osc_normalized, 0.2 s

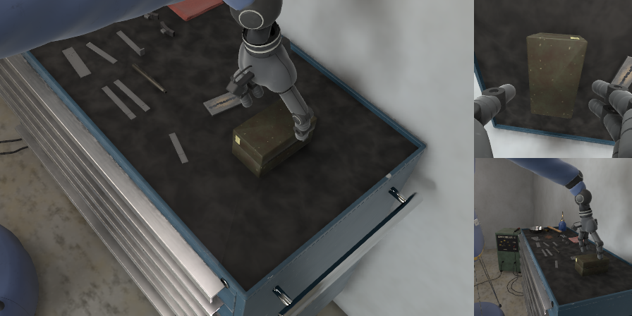R 749 -616 106, 21 -10 -97, 0 99 -10, 111, tips 0 -67 176, 15 67 178, -15 67 178. Camera 254 -1016 826, 42 41 -81, 75 -66 5

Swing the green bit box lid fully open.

[0.002, 0.001, -0.118, 0.000, 0.000, 0.000, -0.21, 0.000, 0.000, 0.000, 0.000, -0.030, 0.000, 0.000, -0.030, 0.000]
